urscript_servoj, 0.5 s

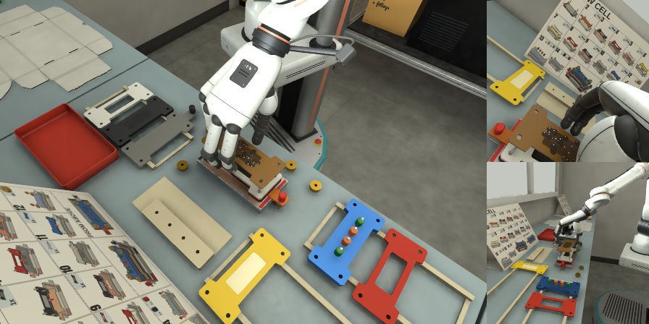R joints -58 9 109 -53 46 58, 440 458 102, 1 0 -100, 97 26 1, 63, tips 21 24 176, 33 109 178, 9 109 178, -14 57 94, -31 55 85. Torso joints 428. Base. Camera 632 753 561, -32 -48 -82, -85 53 2
servoj([-1.0078, 0.1534, 1.9098, -0.9216, 0.8028, 1.0081])
rq_move(136)
set_thumb([0.021, 0.024, 0.176])
set_index([0.033, 0.109, 0.178])
set_middle([0.009, 0.109, 0.178])
set_ring([-0.014, 0.057, 0.094])
set_little([-0.031, 0.055, 0.085])
set_torso([0.428])
set_base([0.000, 0.000, 0.0000])

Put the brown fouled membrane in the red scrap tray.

servoj([-1.0093, 0.1556, 1.9078, -0.9269, 0.8032, 1.0141])
rq_move(158)
set_thumb([0.021, 0.032, 0.176])
set_index([0.033, 0.101, 0.178])
set_middle([0.009, 0.101, 0.178])
set_little([-0.030, 0.055, 0.085])
